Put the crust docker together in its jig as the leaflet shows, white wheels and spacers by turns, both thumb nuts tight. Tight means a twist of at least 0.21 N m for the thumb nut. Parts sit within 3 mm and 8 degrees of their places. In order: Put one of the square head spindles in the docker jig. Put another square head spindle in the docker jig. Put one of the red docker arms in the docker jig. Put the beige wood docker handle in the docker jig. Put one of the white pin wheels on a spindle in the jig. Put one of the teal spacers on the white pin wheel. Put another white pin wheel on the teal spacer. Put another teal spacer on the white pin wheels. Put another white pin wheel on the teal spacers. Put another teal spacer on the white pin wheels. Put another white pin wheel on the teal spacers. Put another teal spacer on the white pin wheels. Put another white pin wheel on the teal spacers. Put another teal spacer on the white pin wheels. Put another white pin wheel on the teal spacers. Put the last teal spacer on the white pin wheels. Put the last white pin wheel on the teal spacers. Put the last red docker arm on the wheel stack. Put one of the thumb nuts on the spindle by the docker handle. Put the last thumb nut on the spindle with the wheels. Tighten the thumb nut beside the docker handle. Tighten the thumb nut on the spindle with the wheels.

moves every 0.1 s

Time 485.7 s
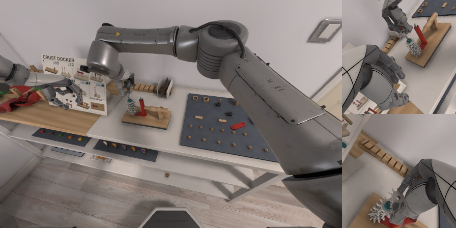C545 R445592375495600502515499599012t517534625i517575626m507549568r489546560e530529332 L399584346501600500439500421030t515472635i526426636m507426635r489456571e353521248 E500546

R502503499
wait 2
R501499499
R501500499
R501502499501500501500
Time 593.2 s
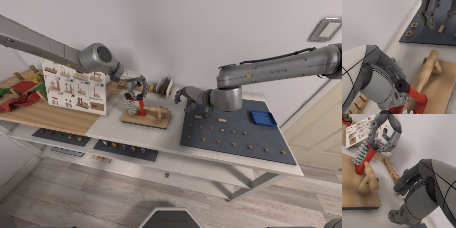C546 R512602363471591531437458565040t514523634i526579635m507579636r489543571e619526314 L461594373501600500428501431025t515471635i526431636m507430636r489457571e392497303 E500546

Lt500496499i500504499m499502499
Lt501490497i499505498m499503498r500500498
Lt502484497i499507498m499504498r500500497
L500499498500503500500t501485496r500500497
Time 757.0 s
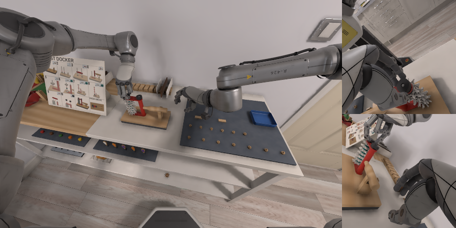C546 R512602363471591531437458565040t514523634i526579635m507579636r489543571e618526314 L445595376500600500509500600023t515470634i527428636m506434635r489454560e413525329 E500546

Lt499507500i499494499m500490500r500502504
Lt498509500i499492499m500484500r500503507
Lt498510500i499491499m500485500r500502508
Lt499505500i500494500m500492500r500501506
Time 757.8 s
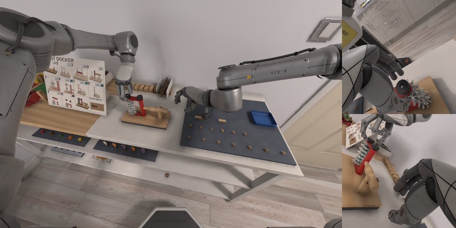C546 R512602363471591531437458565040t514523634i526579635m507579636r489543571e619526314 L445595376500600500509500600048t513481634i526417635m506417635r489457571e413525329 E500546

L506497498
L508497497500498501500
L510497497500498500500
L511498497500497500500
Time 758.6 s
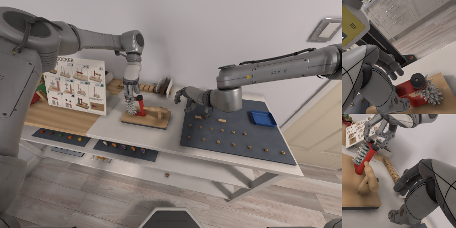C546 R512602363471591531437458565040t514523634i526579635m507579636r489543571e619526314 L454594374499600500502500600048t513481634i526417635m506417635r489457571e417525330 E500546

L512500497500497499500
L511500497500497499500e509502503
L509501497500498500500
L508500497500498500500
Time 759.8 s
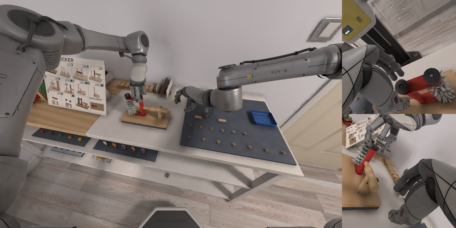C546 R512602363471591531437458565040t514523634i526579635m507579636r489543571e618526314 L460595373500600500497500600043t514479634i526420635m506420635r489457571e419524330 E500546

Lt501496500i500505500m501504500
Li500505500m500504500
Lt500497500i500505500m500504500
Lt500497500i500505500m500504500
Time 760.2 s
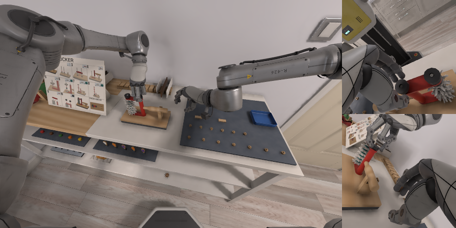C546 R512602363471591531437458565040t514523634i526579635m507579636r489543571e618526314 L460595373500600500497500600033t514475634i526426635m507425635r489457571e419524330 E500546

Lt500497500i500505500m500504500
Lt501497500i500505500m500504500
Lt501497501i500506500m500504501
Lt501496501i500501500m500504501
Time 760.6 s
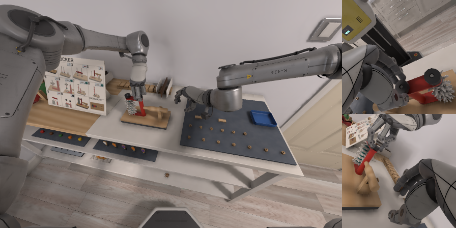C546 R512602363471591531437458565040t514523634i526579635m507579636r489543571e618526314 L460595373500600500497500600026t515472634i526431636m507429635r489457571e419524330 E500546

Lt500501500m500505500
Lt500497499i499503499m500501499
Lt502484496i498511497m500507497r500500499
Lt503472491i498515496m499511495r500500497
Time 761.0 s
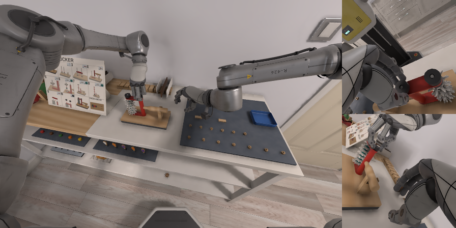C546 R512602363471591531437458565040t514523634i526579635m507579636r489543571e618526314 L460595373500600500497500600023t515471634i526433636m507432635r489457571e419524330 E500546

Lt503471491m499512495
Lt503471490i497515495m499513495r500500497
Lt503469488i496518493m500514493r500500497
Lt504466486i496520492m500516492r500500497
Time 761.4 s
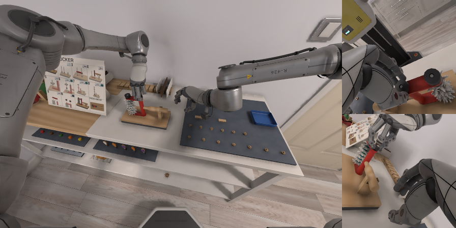C546 R512602363471591531437458565040t514523634i526579635m507579636r489543571e618526314 L460595373500600500497500600021t515469634i526432636m507432635r489457567e419524330 E500546

Lt504464485i497521492m499517492r500500497
Lt504464485m499516493r500499497
Lt504464485r500499497
Lt504465485r500499497
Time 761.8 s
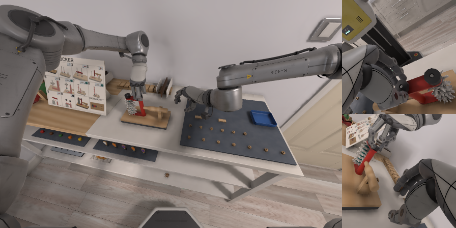C546 R512602363471591531437458565040t514523634i526579635m507579636r489543571e618526314 L460595373500600500496500600020t515469634i527433636m506432635r489456563e419524330 E500546

Lt503465485
L500499498500502500500t503465485r500499498
L499499498500504500500t503465486
L499499499500506500500t503465486r500498499
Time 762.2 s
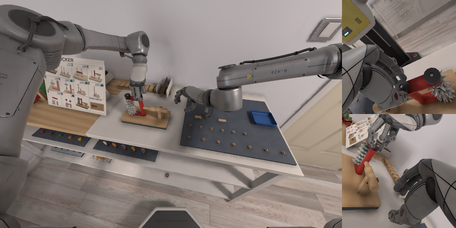C546 R512602363471591531437458565040t514523634i526579635m507579636r489543571e618526314 L460595373500600499500501600021t515469634i527433636m507432635r489455561e419524330 E500546

L500499499500508500500t503465485
L500499499501511500500t503464485
L499499498501513500500t503464485
L499499498500512500500t503464485
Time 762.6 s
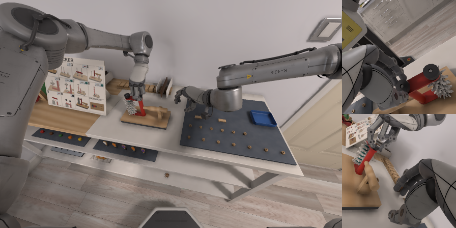C546 R512602363471591531437458565040t514523634i526579635m507579636r489543571e618526314 L460594372500600500515500599020t515469634i527432636m506434635r489453560e421523331 E500546

L499499499500509500500t503464485i495522491
L499500500500507500500t503465485m500513494
L499500499500506500500t503465485
Lt503465485
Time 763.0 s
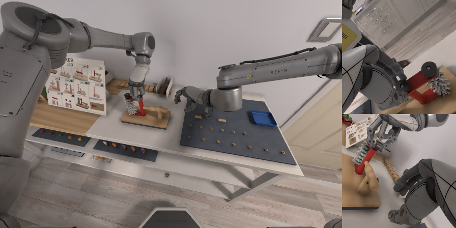C546 R512602363471591531437458565040t514523634i526579635m507579636r489543571e618526314 L460595373500600499524501597020t515469634i527432636m507434635r489453560e423523331 E500546

Lt503465485
Lt503465485
Lt503465485
Lt503464485
L499499499500502500500t503464485i495522491
L499499499500503500500t503464485
L499500499501505500500t503464485i495523491
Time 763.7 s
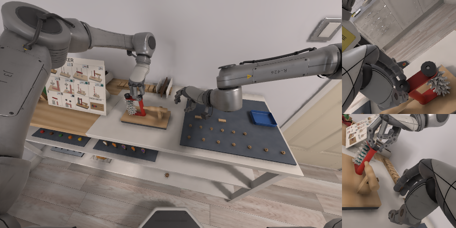C546 R512602363471591531437458565040t514523634i526579635m507579636r489543571e618526314 L460595373500600499526501597020t515469634i526432636m507433635r489453560e424523331 E500546

L500500499501506500500t503464485
L500499499500508500500t503463485
L499499499500509500500t503463485
L499499499500509500500t503464485
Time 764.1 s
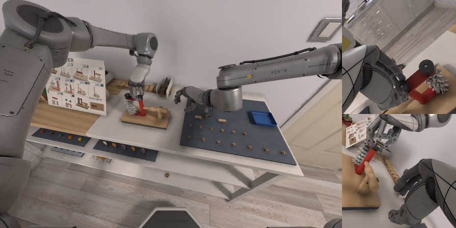C546 R512602363471591531437458565040t514523634i526579635m507579636r489543571e618526314 L461595373500600499535501594020t515469634i524432636m507433635r489453560e425522331 E500546

L500499499500508500500t503464485
L500499498500506500500t503464485
L499499498501505500500t503464485i498524490
L499499499t502464485
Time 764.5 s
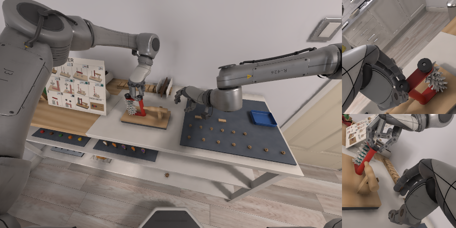C546 R512602363471591531437458565040t514523634i526579635m507579636r489543571e618526314 L461595372500600500543501590020t515469634i525432636m507433635r489453560e426521331 E500546

Lt502464485
Lt502464485
Lt502464485
Lt501472490i497517494m500510496
Lt500490498i499506499m500504499
Lt500501500i500499500m500499500
hold
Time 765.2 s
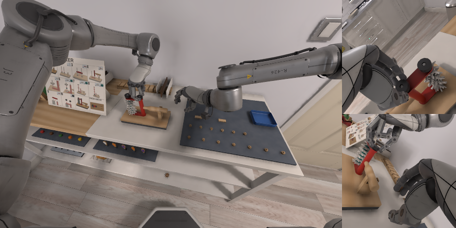C546 R512602363471591531437458565040t514523634i526579635m507579636r489543571e618526314 L461595373500600500543500590022t515471634i527432636m506433635r489453560e426521331 E500546

Lm500499500
Lt500500499i500499500m500499500
Lt500502500i500497500m500497500
Lt499505500i499492500m500493500r500501503
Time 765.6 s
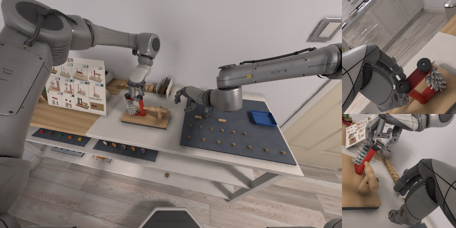C546 R512602363471591531437458565040t514523634i526579635m507579636r489543571e618526314 L461595373500600500544500590027t515473634i527429636m506430635r489453560e426521331 E500546

Lt499508500i499490499m500488500r500501505
Lt499509500i499490499m500488500r500501506
Lt499505500m500492500r500501506
Lm500497500r500501505
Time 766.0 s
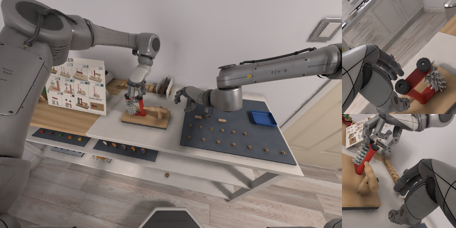C546 R512602363471591531437458565040t514523634i526579635m507579636r489543571e618526314 L461595373500600500544500590048t513481634i526418635m506417635r489455568e426521331 E500546

Lr500502504
hold
Lr500501502
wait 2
L499499499500495500500t500502500i500498500m500498500
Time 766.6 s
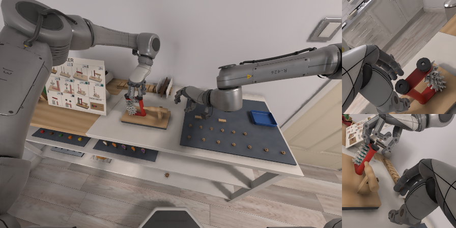C546 R512602363471591531437458565040t514523634i526579635m507579636r489543571e618526314 L461595373500600500544500590048t513481634i526417635m506417635r489457571e426521331 E500546

L497498499500490500500
L495497499500488500500
L493497500500489500500
L491498500500489499500
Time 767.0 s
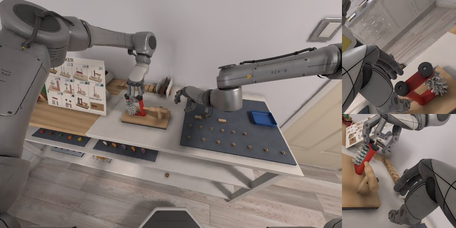C546 R512602363471591531437458565040t514523634i526579635m507579636r489543571e618526314 L459594373499600500530500595051t513483634i526416635m507415635r489457572e423522331 E500546

L489499500500488499500
L488499501500488500500
L488498501500488500500
L488499501500489500500e493503499
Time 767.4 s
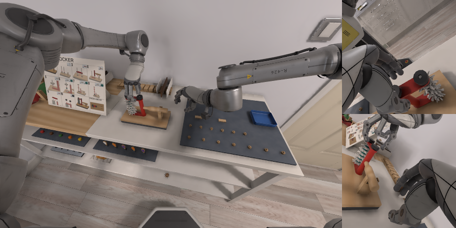C546 R512602363471591531437458565040t514523634i526579635m507579636r489543571e619526314 L455593374500600500513500599051t513483634i526416635m507415635r489457572e418524330 E500546

L487500501500489500500
L487500501500488500500
L487500501500488500500
L488501501500489500500
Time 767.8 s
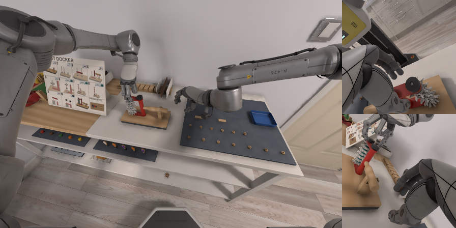C546 R512602363471591531437458565040t514523634i526579635m507579636r489543571e619526314 L449594375500600499496501600051t513483634i526416635m507415635r489457572e414524329 E500546

L489501501500489500500t500498500i500501500m500502500
L491501500501488500500t500499500i499500500m500501500
L493500500501488500500t501490499i499505500m500504499r500500499
L495500499500488500500t500499500i500501500m500501500r499500500
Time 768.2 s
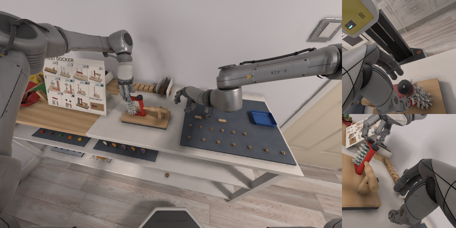C546 R512602363471591531437458565040t514523634i526579635m507579636r489543571e619526314 L446595375500600500479500598048t513480634i525417635m506417635r489457571e409525327 E500546

L496501499500489500500t500498500m500501500r499500500
Lt501487498i500507499m500507499r500500498
L499499499500498499500t500501500i500501500m500501500r501500500
Lt500495499i500503500m500503500
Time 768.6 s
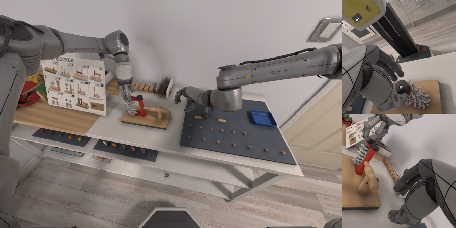C546 R512602363471591531437458565040t514523634i526579635m507579636r489543571e619526314 L445595375500600500469500595033t515472633i525422635m506422634r489457570e407526327 E500546

Lt499508501i500497501m500497501
hold
Lt500501501i500501500m500501500
Lt501495500i500505500m500505500
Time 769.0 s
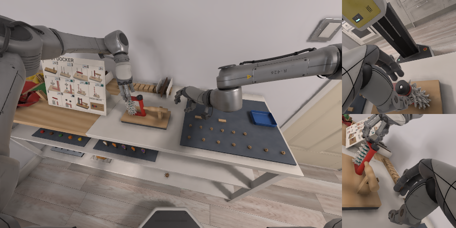C546 R512602363471591531437458565040t514523634i526579635m507579636r489543571e619526314 L445595376500600499469501595042t514478634i525420636m507420635r490457571e406526327 E500546

L500499499
Lt501495500i500505500m500505500
Lt501496500i500505500m500505500
L500500499i500505500m500505500
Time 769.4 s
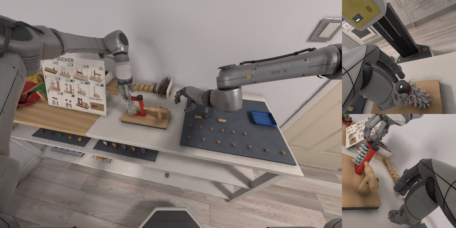C546 R512602363471591531437458565040t514523634i526579635m507579636r489543571e619526314 L445595376500600499469501595029t515472634i525426635m506426635r490457571e406526327 E500546

Lt501496500i500505500m500505500
Lt500499500i500505500m500505500
Lt500501500i500501500m500505500
Lt501493499i500504499m500502499
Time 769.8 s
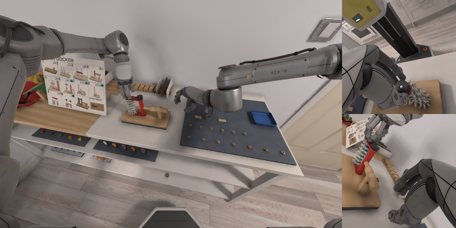C546 R512602363471591531437458565040t514523634i526579635m507579636r489543571e619526314 L445595376500600499469501595025t515472634i526430636m506432636r490457571e407526327 E500546

Lt502478493i499510496m500508496r500500498
Lt504465487i498516494m500513493r500500497
Lt504467487
Lt503468487i497517494m499515493r500500497
Lt503468487r500500497
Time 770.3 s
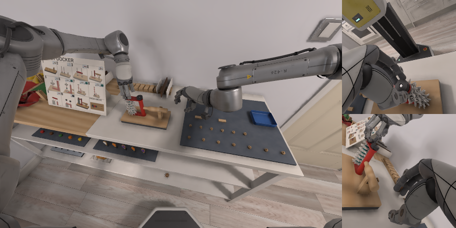C546 R512602363471591531437458565040t514523634i526579635m507579636r489543571e619526314 L445595376500600499469501595020t516468634i526431635m507432635r490457568e407527327 E500546

Lt504467487i497518494m499516493r500500497
Lt504467486r500500497
Lt504466486r500499497
Lt504465485i496518493m499517492r500499497
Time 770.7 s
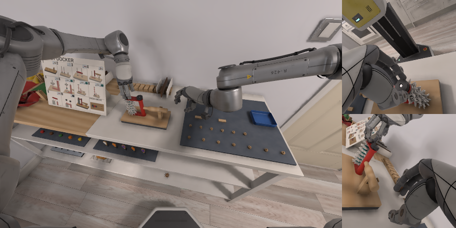C546 R512602363471591531437458565040t514523634i526579635m507579636r489543571e619526314 L445595376500600499469501595020t516468634i527431635m507432635r490456564e407527327 E500546

Lt504465485i496519493r500499497
Lt504465485
L500499499500501500500t504465485r499499498
L500499499500502500500t504465485r499498499
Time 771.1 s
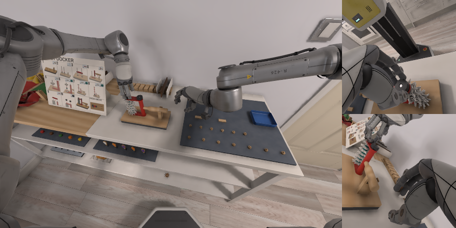C546 R512602363471591531437458565040t514523634i526579635m507579636r489543571e619526314 L445595376500600499470501595020t516468634i527432635m505432635r489455561e407527327 E500546

L500499498500503500500t504465485i496519493
L500498498501505500500t504465485
L500498498501507500500t504465485
L500499499500507500500t504465485
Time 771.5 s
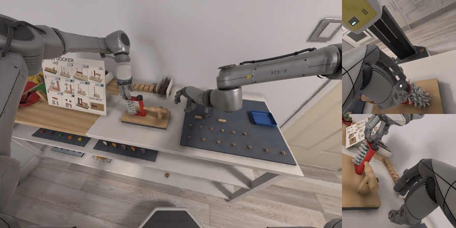C546 R512602363471591531437458565040t514523634i526579635m507579636r489543571e619526314 L445595376500600500476500597020t516468634i526431635m505432635r489453560e408526327 E500546

L500499499500507500500t504465485
L500499498500506501500t504465485
L500499498500505501500t504465485
L500499498500504500500t504465485m501516493
